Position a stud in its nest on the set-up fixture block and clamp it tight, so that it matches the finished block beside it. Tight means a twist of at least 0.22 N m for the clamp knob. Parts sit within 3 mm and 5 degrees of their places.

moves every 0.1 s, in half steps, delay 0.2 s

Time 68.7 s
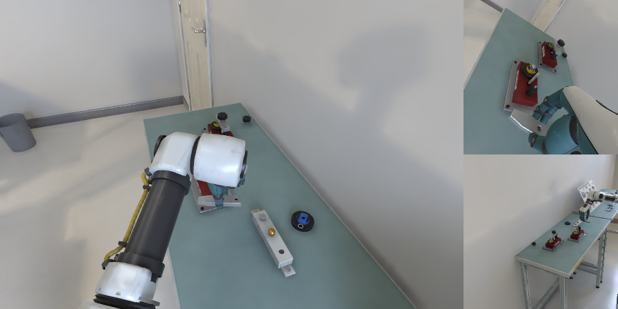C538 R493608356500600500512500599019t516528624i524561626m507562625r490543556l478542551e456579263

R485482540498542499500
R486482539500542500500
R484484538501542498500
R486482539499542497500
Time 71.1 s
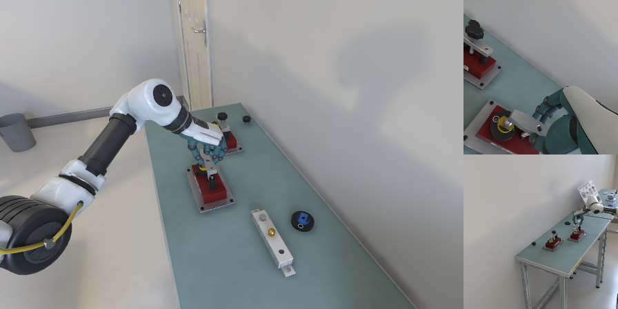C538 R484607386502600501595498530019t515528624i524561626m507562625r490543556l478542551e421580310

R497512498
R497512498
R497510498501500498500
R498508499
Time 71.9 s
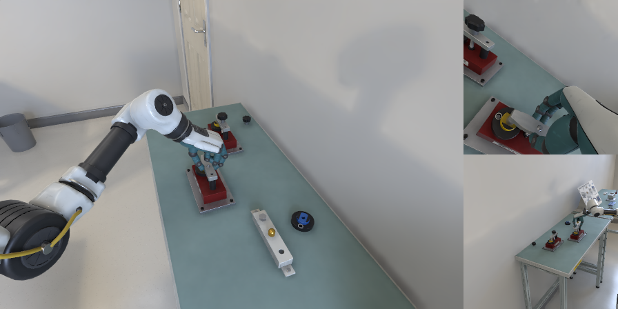C538 R484612386502600501595497530019t515528624i524561626m507562625r490543556l478542551e421581309

R497498498
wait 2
Rt501510497i499494498m500495498
R498496499t500500501i500499500m500499500
R497494501t500498500i500502500m500502500
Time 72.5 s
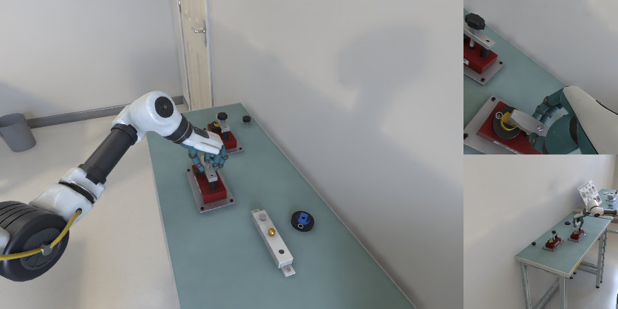C538 R484612386502600502595497530019t515528624i524561626m507562625r490543556l478542551e421581308

R496490499t500497500i500505500m500505500
R496476499t500491499i500514499m500512499r500499502l500499501
R498456499t500480500i499522500m500521500r500498506l501498505
R498432499t500485500i500518500m500517500r500499504l500499503
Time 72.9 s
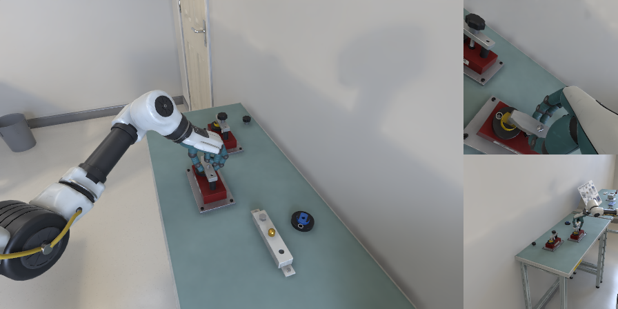C538 R484611386502600501595497530029t515524624i524567626m507568625r490543556l478542551e421581309

R498422499r500497504l501499505
R498424499t500499500i500502500r500499505l500499504
R498440499
R498462499l500499502
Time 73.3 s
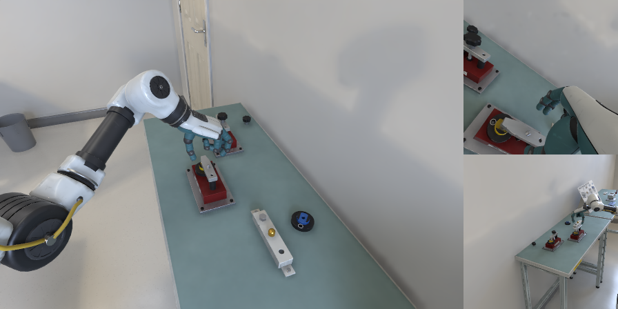C538 R484598386502600502595497530061t515509624i524585626m507585625r490539562l478540557e422578312

Rr500500502l501500501
Rr500500501l501500501
hold
hold
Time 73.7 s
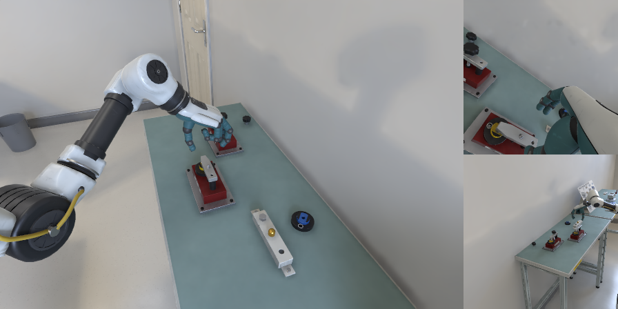C538 R484594386502600501595497530060t515509624i524584626m507585625r490540566l479539559e423577313

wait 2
B503501500
B507502500
B513503500
B519504500
B525506499
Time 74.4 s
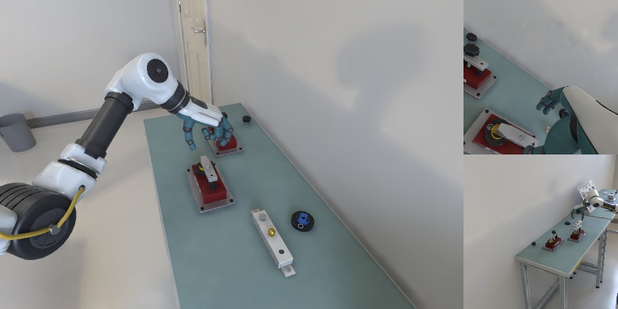C538 R485594388502600502595497530060t515509624i524584626m507585625r490540566l479539559e423577316

B530508499
B534509500
B537509500
B541510499
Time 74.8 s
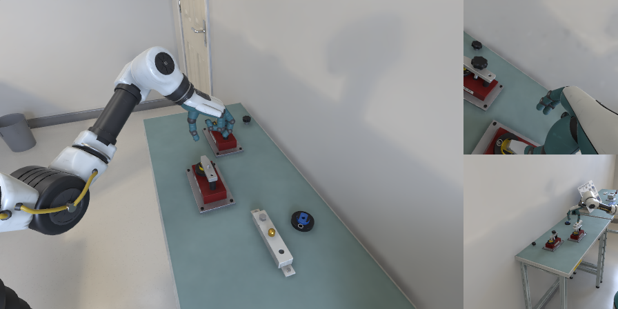C538 R486594401502600502595497530060t515509624i524584626m507585625r490540566l479539559e424577328

B544511499
B547511500
B548512500
B549512499
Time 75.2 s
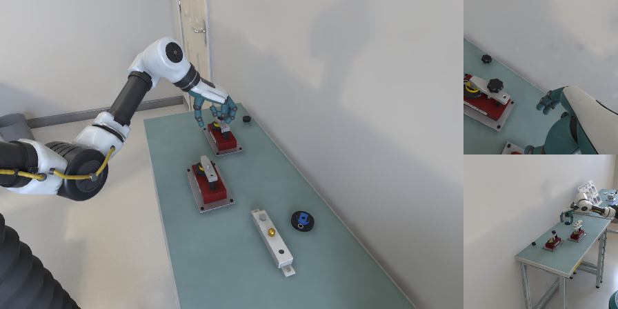C538 R488594419502600502596497529060t515509624i524584626m507585625r490540566l479539559e426577347

B549512499
B549512499
B548512500
R497496498 B546511500
